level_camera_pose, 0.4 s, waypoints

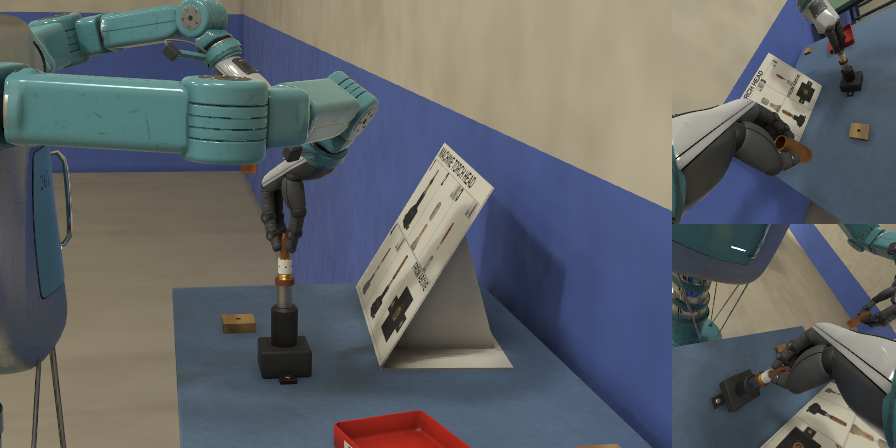R -63 357 1501, 1 100 -1, -64 2 77, 1, tips 15 38 124, 24 55 126, 5 51 125. L -138 266 1831, 0 100 0, -87 0 49, 18, tips 16 -30 124, 25 -64 125, 7 -63 124. Base. Camera 545, 0 22 98, 100 -2 0
R484589625501600499436502577001t500500500i500500500m500500500 L466566708500600500413500549018t500500500i500500500m500500500 B500500500

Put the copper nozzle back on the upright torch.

R484589625501600499506501600000t501513495i498492497m501496498 L465566708500600501413500549003t503473489i497514496m499513494
